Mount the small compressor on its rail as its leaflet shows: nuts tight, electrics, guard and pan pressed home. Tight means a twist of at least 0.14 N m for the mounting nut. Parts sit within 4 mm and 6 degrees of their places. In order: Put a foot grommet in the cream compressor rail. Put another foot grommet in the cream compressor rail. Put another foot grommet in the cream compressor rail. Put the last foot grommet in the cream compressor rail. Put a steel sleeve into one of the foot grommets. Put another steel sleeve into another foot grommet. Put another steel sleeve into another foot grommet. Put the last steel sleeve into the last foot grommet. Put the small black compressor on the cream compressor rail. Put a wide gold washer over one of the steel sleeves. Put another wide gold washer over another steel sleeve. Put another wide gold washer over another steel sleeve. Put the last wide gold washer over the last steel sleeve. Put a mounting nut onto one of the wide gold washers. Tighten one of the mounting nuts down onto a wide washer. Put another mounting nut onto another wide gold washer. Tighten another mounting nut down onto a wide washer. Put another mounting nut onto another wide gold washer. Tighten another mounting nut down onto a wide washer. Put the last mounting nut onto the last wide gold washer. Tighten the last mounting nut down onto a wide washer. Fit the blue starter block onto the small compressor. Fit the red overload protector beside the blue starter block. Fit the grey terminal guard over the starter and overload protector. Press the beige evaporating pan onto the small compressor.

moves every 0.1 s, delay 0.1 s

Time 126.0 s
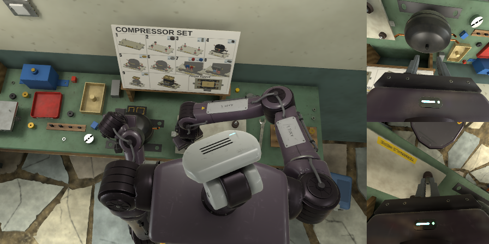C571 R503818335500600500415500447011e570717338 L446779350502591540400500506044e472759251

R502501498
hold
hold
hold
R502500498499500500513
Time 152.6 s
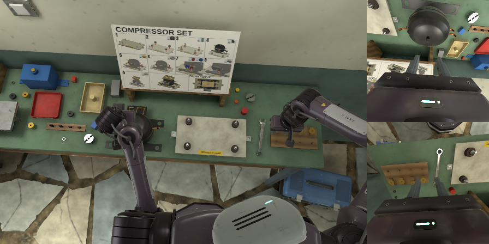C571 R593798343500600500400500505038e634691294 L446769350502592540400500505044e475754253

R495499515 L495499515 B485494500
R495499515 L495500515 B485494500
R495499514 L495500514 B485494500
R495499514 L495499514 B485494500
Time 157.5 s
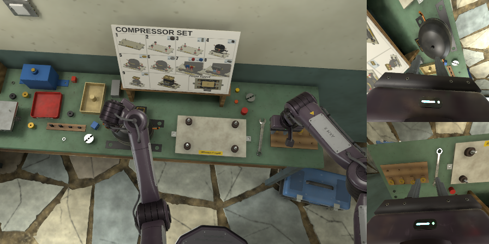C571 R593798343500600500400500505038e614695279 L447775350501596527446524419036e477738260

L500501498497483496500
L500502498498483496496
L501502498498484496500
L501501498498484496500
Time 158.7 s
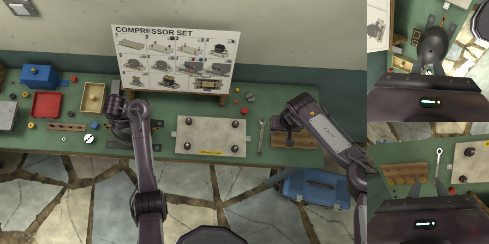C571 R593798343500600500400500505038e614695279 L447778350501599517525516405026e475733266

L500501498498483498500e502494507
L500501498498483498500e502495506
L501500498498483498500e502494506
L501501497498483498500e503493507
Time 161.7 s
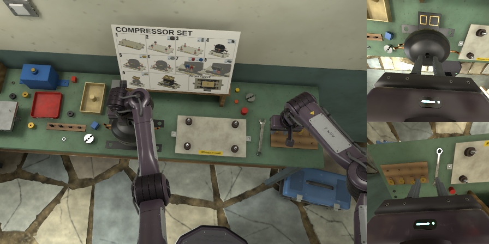C571 R593798343500600500400500505038e614695279 L447787349500600500600500492026e477722275

L499502499
L499506499
L500506498
L500504498
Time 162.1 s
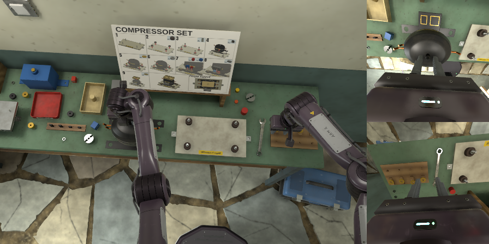C571 R593798343500600500400500505038e614695279 L447789349500600500600500492026e478722275

L501505498
L501506498
L501505497
L501503497
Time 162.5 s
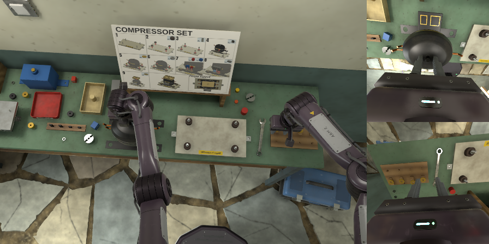C571 R593798343500600500400500505038e614695279 L447792350500600500600500492026e478723275

hold
hold
hold
L500500498
L500501498
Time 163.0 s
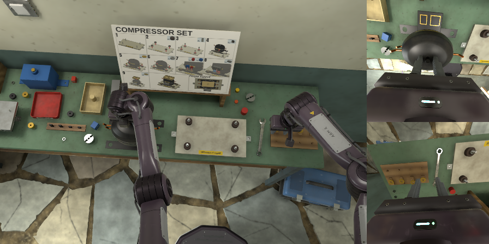C571 R593798343500600500400500505038e614695279 L447793349500600500600500492026e479723275

hold
hold
L500500498500500500474
hold
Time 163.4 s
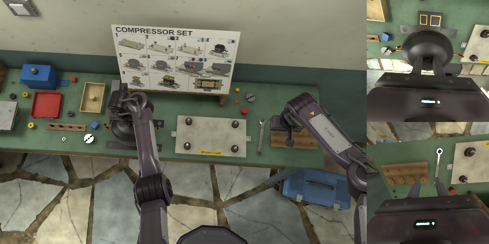C571 R593798343500600500400500505038e613695279 L447793350500600500600500492026e478723275

R500499498
hold
hold
hold
hold
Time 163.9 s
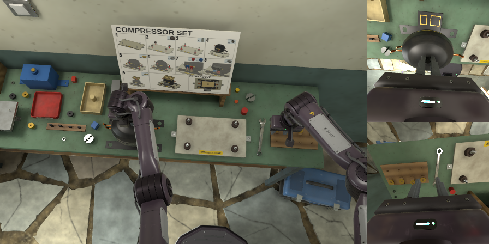C571 R593798343500600500400500505038e613695279 L447793350500600500600500492012e478722275

hold
L500499498
L501498498
L501496498
L501494498
L501491498
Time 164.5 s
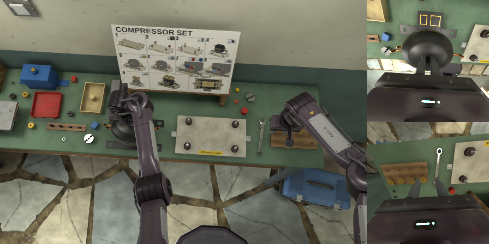C571 R592798343500600500400500505038e614695279 L447793350500600500600500492012e479723274

L501489498
L501487498
L501485498
L501483498
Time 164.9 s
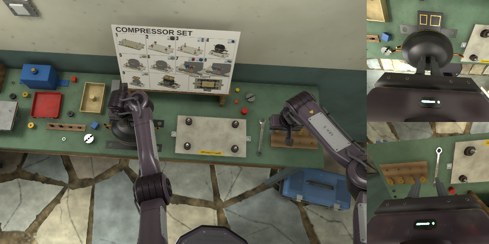C571 R592799344500600500400500505038e614695279 L447793350500600499600500492012e479724274

hold
L501483498
L501483498
hold
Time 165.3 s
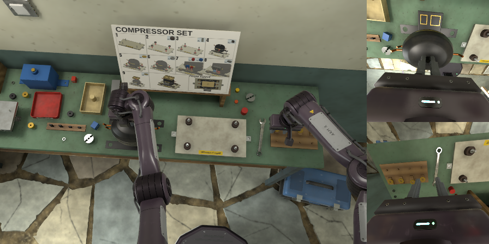C571 R592798344500600500400500505038e615695279 L447792349500600499600500492012e479723274

hold
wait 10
L501487498
L501489498
L501492498
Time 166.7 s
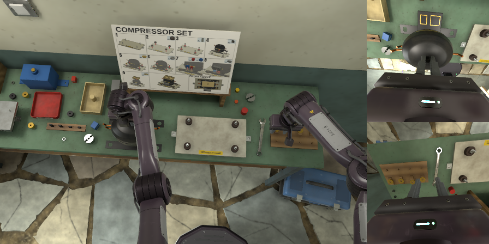C571 R592798344500600500400500505038e615695279 L447792349500600499600500492012e478723274

L501495498
L501496498
L501498498
hold
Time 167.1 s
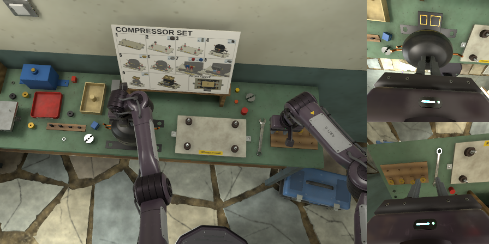C571 R592798343500600500400500505038e614695279 L447792349500600500600500493012e478722275

hold
L501498498500500500515
hold
hold
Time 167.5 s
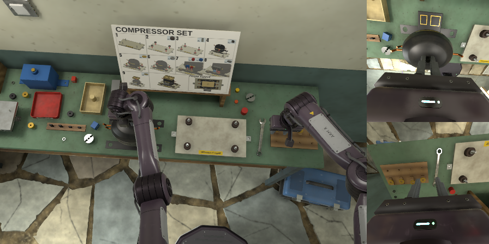C571 R592798343500600500400500505038e613695279 L447792349500600500600500493012e478722275

hold
hold
hold
L502502495500500500500
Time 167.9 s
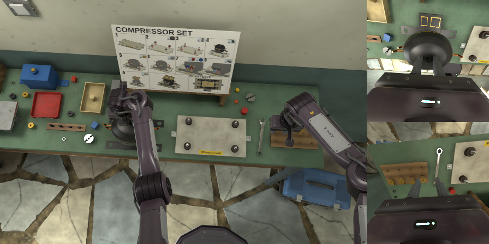C571 R592799343500600500400500505038e613695279 L447792350500600500600500493027e478722275

hold
hold
hold
hold
hold
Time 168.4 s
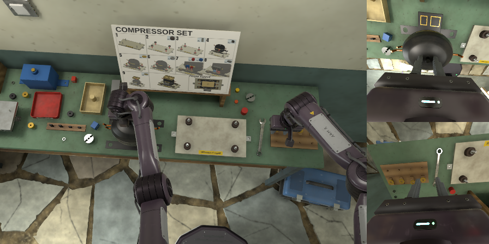C571 R592798343500600500400500505038e614695279 L447792350500600500600500493027e479723275

hold
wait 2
L501489498
L501482498500501500500
L500484497500506500500
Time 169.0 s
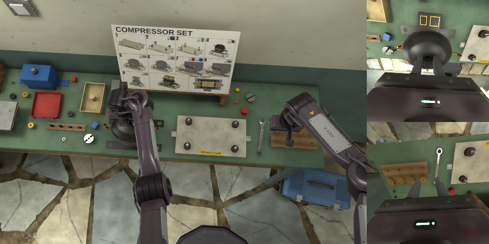C571 R592798343500600500400500505038e614695279 L447789350500600500600500492027e478722275

L500490497500511500500
L500494497500513500500
L501496497500514500500
L501497497500515500500e497504497
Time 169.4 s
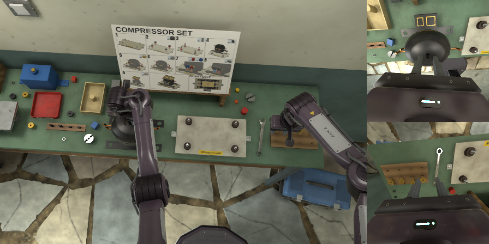C571 R592798343500600500400500505038e614695279 L447786350500600500596500473027e477723274

L501497497500515500500
L501497496500515500500
L501496497500515500500
L500497497500514500500
